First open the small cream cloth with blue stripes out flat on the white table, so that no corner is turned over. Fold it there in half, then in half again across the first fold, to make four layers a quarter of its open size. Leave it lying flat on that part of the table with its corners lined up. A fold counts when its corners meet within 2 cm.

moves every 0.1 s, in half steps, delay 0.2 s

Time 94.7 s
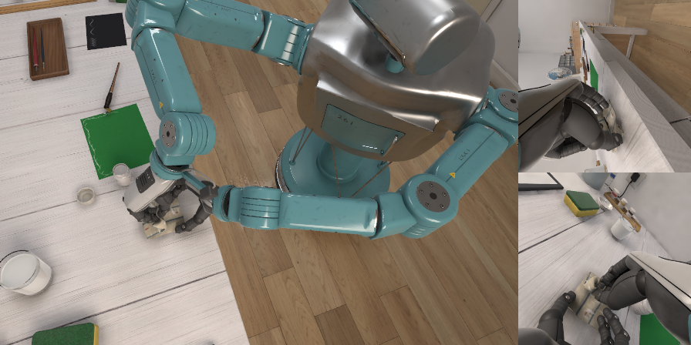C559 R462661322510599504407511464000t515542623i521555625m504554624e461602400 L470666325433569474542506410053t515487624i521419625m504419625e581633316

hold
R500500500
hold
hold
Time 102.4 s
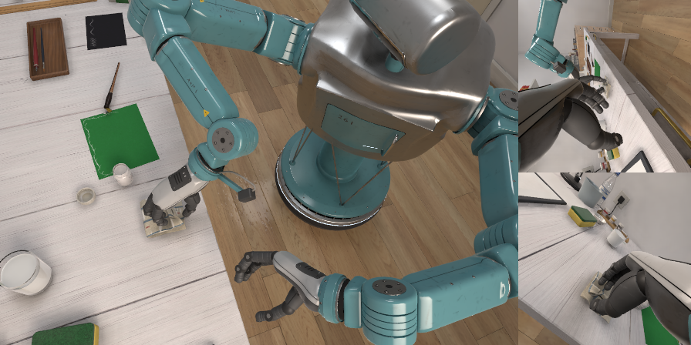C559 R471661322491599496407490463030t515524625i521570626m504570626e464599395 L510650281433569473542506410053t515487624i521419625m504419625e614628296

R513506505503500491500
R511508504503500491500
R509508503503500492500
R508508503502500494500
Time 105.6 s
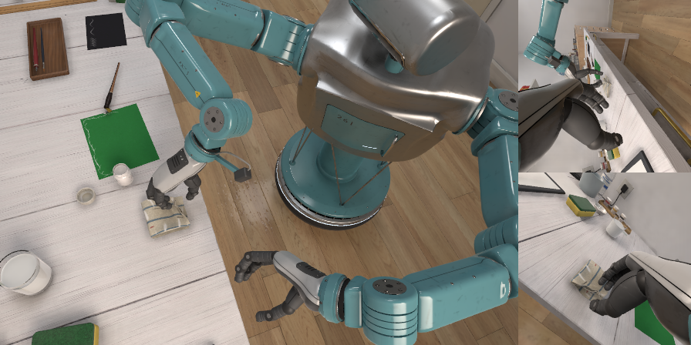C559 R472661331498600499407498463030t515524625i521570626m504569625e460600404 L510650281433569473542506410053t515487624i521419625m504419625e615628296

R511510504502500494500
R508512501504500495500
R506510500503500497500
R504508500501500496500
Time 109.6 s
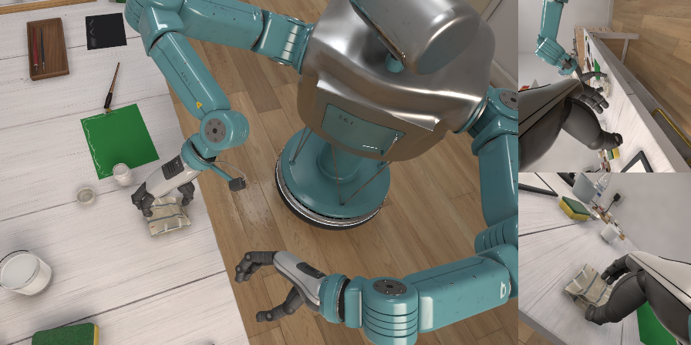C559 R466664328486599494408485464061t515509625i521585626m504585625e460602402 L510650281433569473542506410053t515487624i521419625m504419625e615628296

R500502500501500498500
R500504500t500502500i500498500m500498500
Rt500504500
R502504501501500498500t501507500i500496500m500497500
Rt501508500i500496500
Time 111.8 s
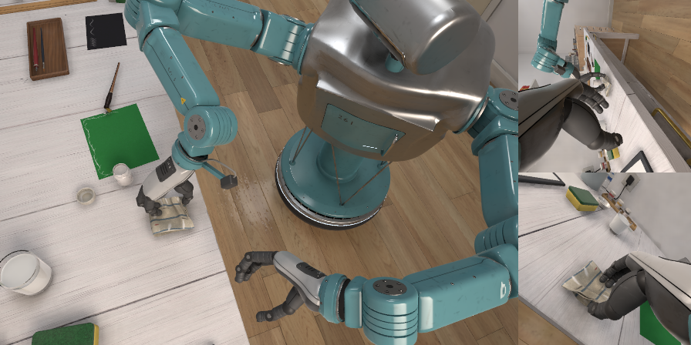C559 R468664329505600502407505463042t515518624i521576625m504576625e459602404 L510650281433569473542506410053t515487624i521419625m504419625e615628296

hold
hold
R502500501
R506500502
R508500503501500498500t500498500i500501500m500502500
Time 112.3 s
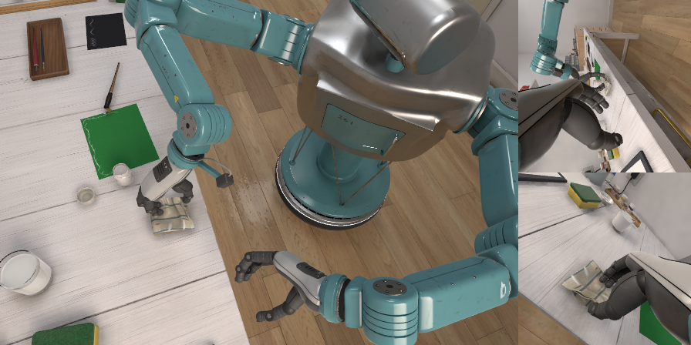C559 R468663329508600503407509463042t515518624i521576625m504576625e459603404 L510650281433569473542506410053t515487624i521419625m504419625e615628296

R508500503
R508498503501500498500t500492500i500508500m500508500
R508498503501500498500t500497500i500502500m500502500
R508500503t500493500i500507500m500506500
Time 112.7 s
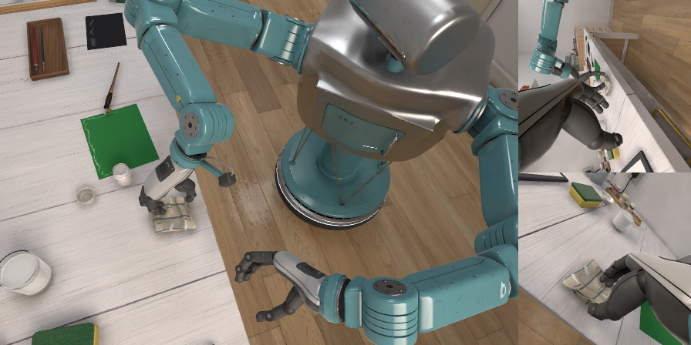C559 R470663330510599503408510463047t515516624i521578625m504578625e459602404 L510650281433569473542506410053t515487624i521419625m504419625e615628296

R506500502t500493500i500506500m500506500
hold
Rm500504500
hold
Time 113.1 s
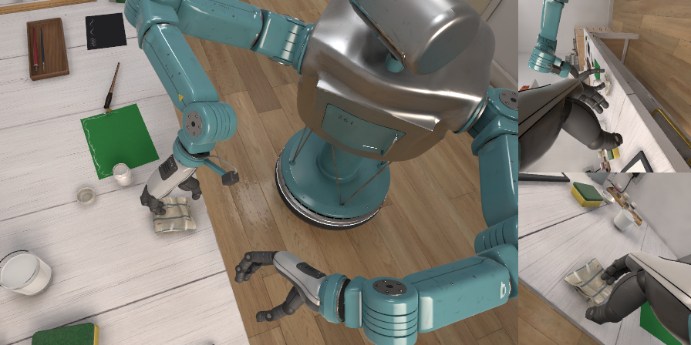C559 R471663330510599503408511463063t515508625i521586625m504586625e459602404 L510650281433569473542506410053t515487624i521419625m504419625e615628296

hold
R500502500501500498500
R500504500501500496500
R500504500502500494500
R502504501502500494500
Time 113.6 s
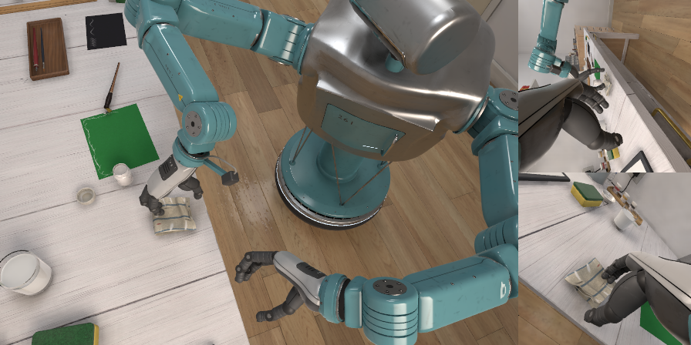C559 R471663330511599504408512463065t515507625i521587625m504587625e459602404 L510650281433569473542506410053t515487624i521419625m504419625e615628296

R502504501503500497500
hold
R500504500501500498500
Rm500500501
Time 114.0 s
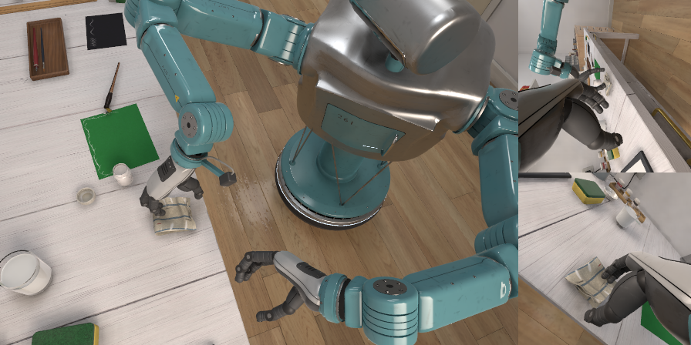C559 R471664330513599506408515464066t515507625i521587625m504588625e459602404 L510650281433569473542506410053t515487624i521419625m504419625e615628296

hold
Ri500501500
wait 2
R502498501500500500500
R502490501
R502478501499496502500
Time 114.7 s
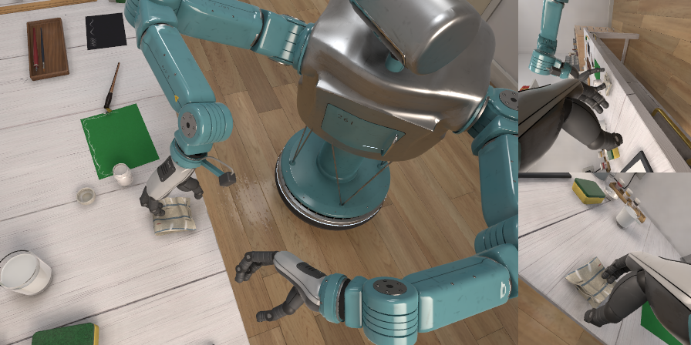C559 R471663330514599505408515464066t515506624i521587625m504587625e459602404 L510650281433569473542506410053t515487624i521419625m504419625e615628296

R501472498499492504500
R499480497499492504500t500504500i500497500m500498499
R497490497499490502500t500502500i500498500
R496496494497486501500t500504500i500495500m500495500
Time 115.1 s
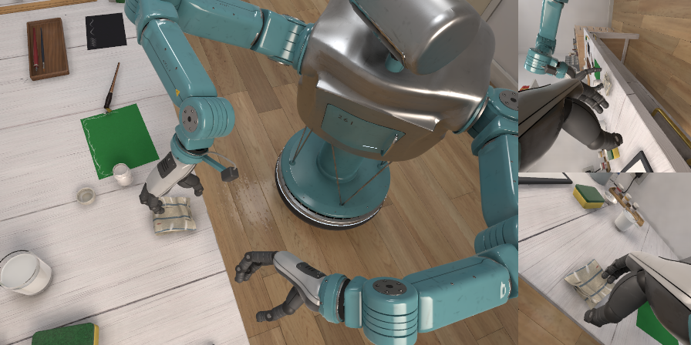C559 R472659330512599505409513460066t515506624i521588625m504588626e460601405 L510650281433569473542506410053t515487624i521419625m504419625e615628296

R495494490497480501500t500503500i500498500m500499500
R494494487499474502500t500501500m500498500
R491496484499472502500t500506500i500494500m500494500
R491498484497470503500t500511500i500489500m500488500e490518511
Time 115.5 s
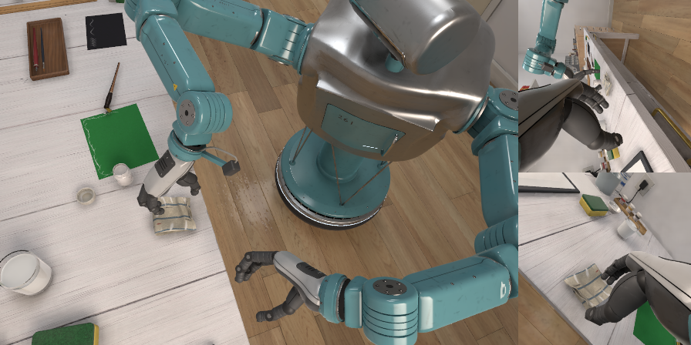C559 R471658328510599505415511449059t515510625i521584625m504584625e459601407 L510650281433569473542506410053t515487624i521419625m504419625e615628296

R491500484497468503500t500503500i500498500m500499500
R491502484497468503500i500499500m500499500
R491504484497470501500t500502500i500496500m500496500
R492504486497474501500t500510500i500488500m500488500
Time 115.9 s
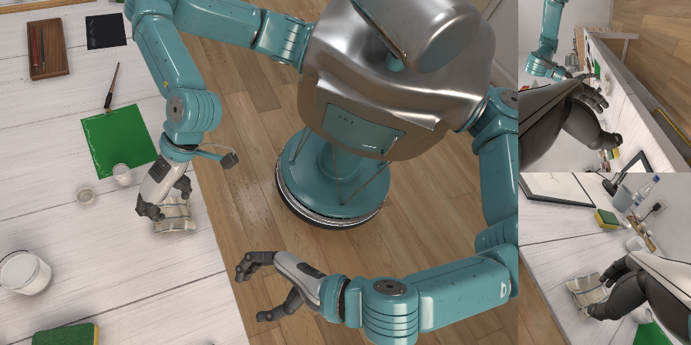C559 R468657325506600506428509431046t515517625i521577626m504578625e457604409 L510650282433569473542506410053t515487624i521419625m504419625e615627296

R495502490497478501500t500512500i500488500m500488500
R496502492497482501500t500512500i500494500m500490500
R498502495499488502500t500504500i500494500
R499502497t500504500
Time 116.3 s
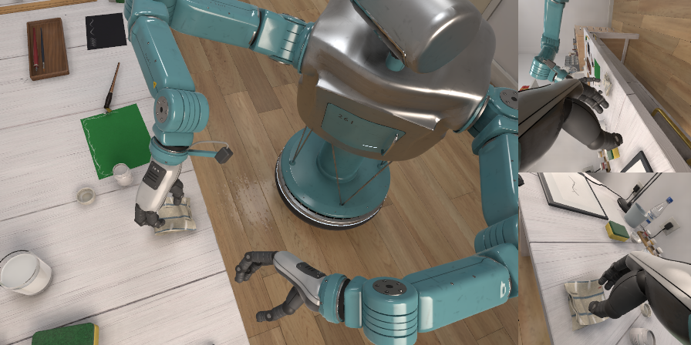C559 R467658322504600505442507419027t515525625i521567626m504567625e456606410 L510650281433569473542506410053t515487624i521419625m504419625e615628296

Rt500502499i500496499
Rt500507498i500495498m500497499
Rt500501500i500499500m500499500
R500502500t500498501i500503501m500502500
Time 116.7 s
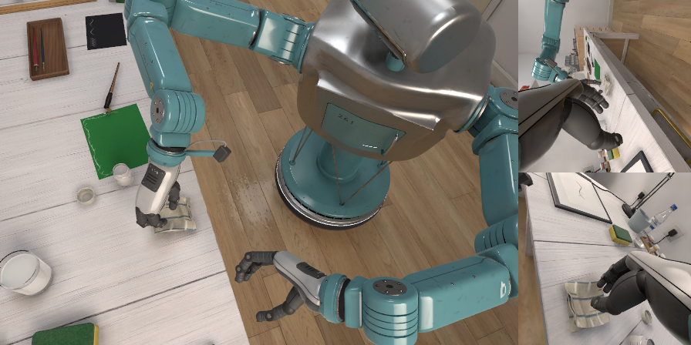C559 R467658322503600505445506417018t515530624i521562625m504563625e456606410 L510650281433569473542506410053t515487624i521419625m504419625e615627296

R500508500
R501514503498500499500t500498500
R501516503
R501518503
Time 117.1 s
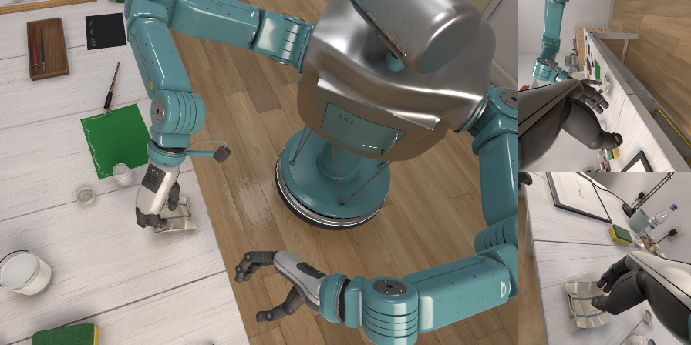C559 R467660322503600505445506417019t515529625i521564626m504564625e456607410 L510650281433569473542506410053t515487624i521419625m504419625e615628296

R502518501
R500516500
R498514499503500499500
R500510500t500498500i500502500m500502500
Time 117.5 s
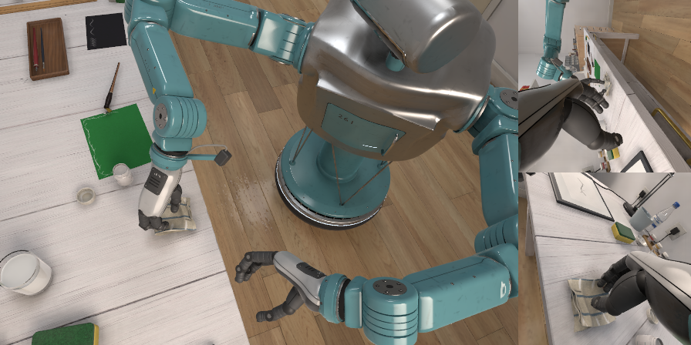C559 R467663322503600504445506417020t515529624i521564626m504565625e456608410 L510650281433569473542506410053t515487624i521419625m504419625e615628296

R502506501500500500500
R501504503t500498500i500503500
R500504504499500502500t500498500i500504500m500503500
R503504503499500502500t500498500i500505500m500504500
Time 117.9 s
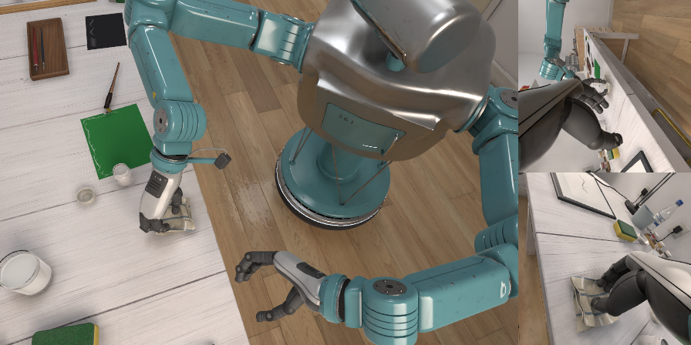C559 R467665322504600505445506417023t515528624i521565625m504566625e456608410 L510650281433569473542506410053t515487624i521419625m504419625e615627296

R503504503t500497500i500506500m500506500
R503502503t500497500
R503502503500500500500t500496500i500507500m500506501
R502502505t500496500i500506500m500506501
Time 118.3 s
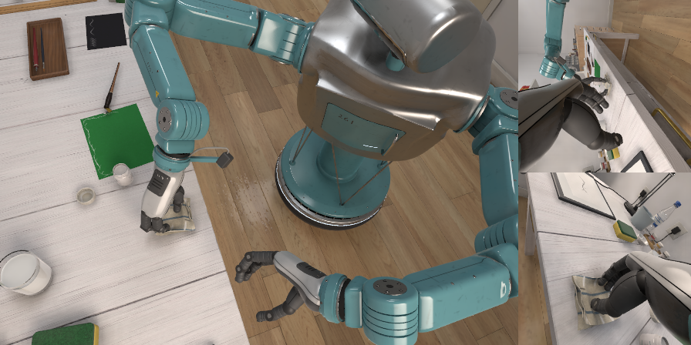C559 R468665323503600504445505417029t515525624i521569625m504570625e456608411 L510650281433569473542506410053t515487624i521419625m504419625e615628296

Rt500496500i500507500m501506501
R501504503500500500500
hold
Ri501501500
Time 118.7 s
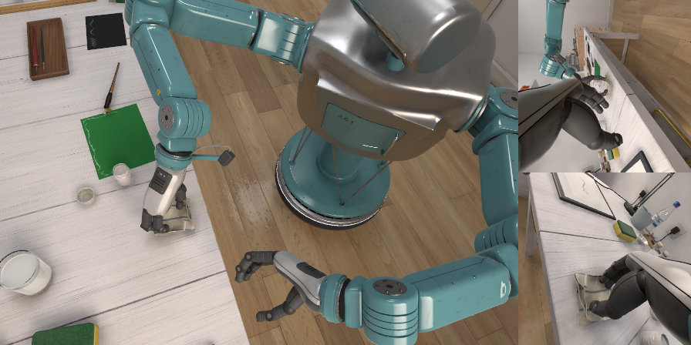C559 R468665324503600504445505417039t515521624i521576625m504575625e455609411 L510650281433569473542506410053t515487624i521419625m504419625e615628296

R500502500500500500500t501503500m499500500
Rt501506500i500497500m499499500
hold
R500504500497500501500t500502500m500499500
R501504503495500502500t500495500i500501500m500501500
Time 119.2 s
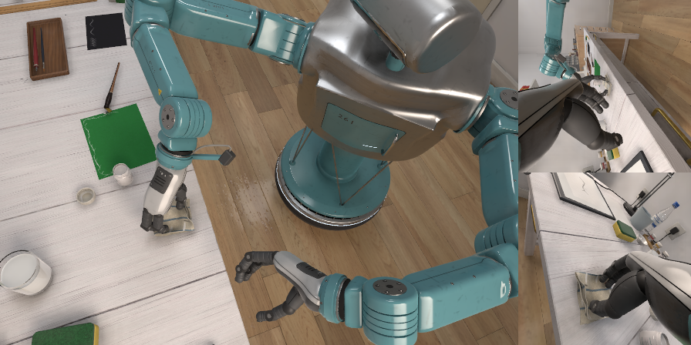C559 R468665324502600503445504417035t516525624i521575625m504575625e455609412 L510650281433569473542506410053t515487624i521419625m504419625e615628296

R502504505495500502500t499491500i500502500m500503500
Ri500501500m500501500
R503504503t500490500i500504500m500504500
R502504505i500503501m500504501
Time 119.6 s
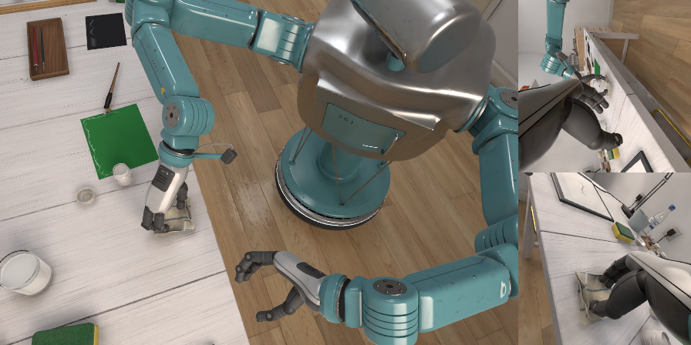C559 R468665324500600500445500416040t515521624i521576625m504576625e455609413 L510650281433569473542506410053t515487624i521419625m504419625e615628296

R502502505t500488501i500506501m500507501
Rt500489501i500506501m500507501
R501504503t500490500
Ri500504500
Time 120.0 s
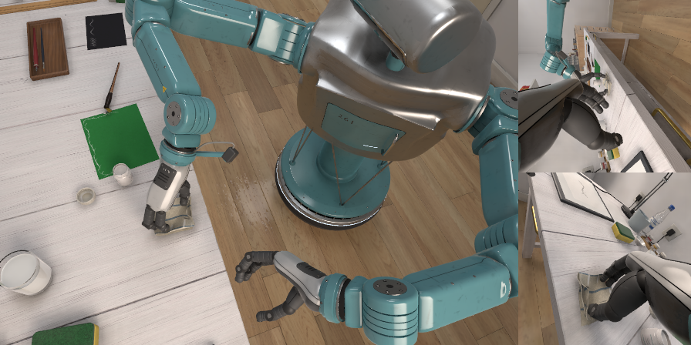C559 R469665325501600500445500416051t515514624i521580626m504580625e455609413 L510650281433569473542506410053t515487624i521419625m504419625e615628296

hold
Rt500499500i500501499
Rt500504500i500499499m501500500
R499502502497500503500m500499500
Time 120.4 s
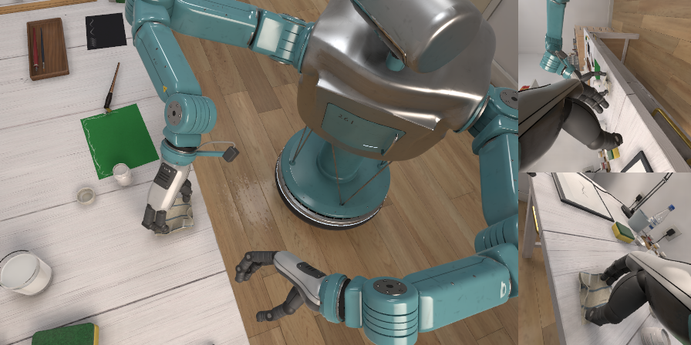C559 R469665325501600500445500417059t515508624i521582626m504583625e455609414 L510650281433569473542506410053t515487624i521419625m504419625e615628296

R499500502491500507500t500503500
R499498502486500508500t500501500i500501500m499500500
R500498504484500509500m500501500
R500498504486500508500
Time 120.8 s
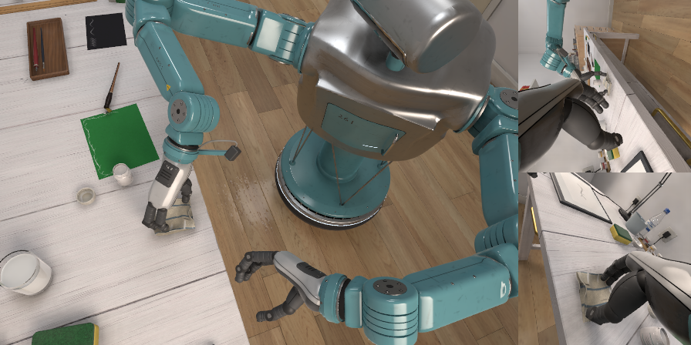C559 R469665325497600496445495417055t515511624i521581625m504582625e455610415 L510650281433569473542506410053t515487624i521419625m504419625e615628296

R501498503491500507500
R500494500494500504500t500500501
R500492500e499506504
R498486499500500500500e499502502
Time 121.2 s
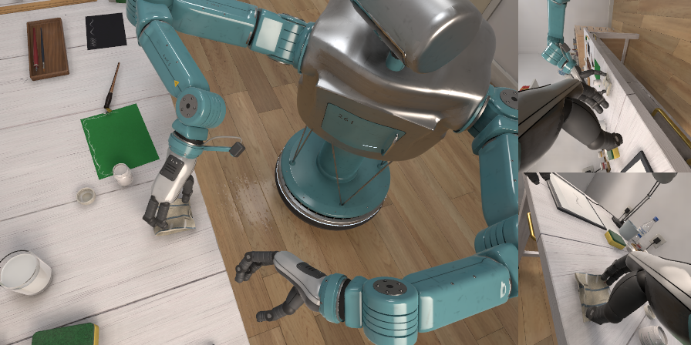C559 R469663326492599488446485417056t515511624i521582625m504583625e454611418 L510650281433569473542506410053t515487624i521419625m504419625e615628296

R498480499503500499500e502496501
R498474499505500498500
R499478497508500496500
R499480497506500496500
